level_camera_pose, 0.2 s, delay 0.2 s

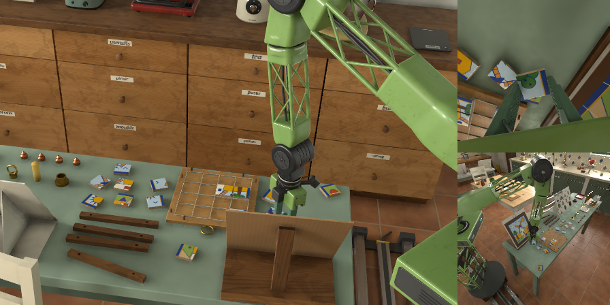R 220 1215 1334, 0 100 0, 53 0 -85, 49. Base. Camera 1262, 3 59 81, 100 -5 0
R555804583500600500553500415049 B500500500

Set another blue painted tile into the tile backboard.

R536804598500600500588500453043
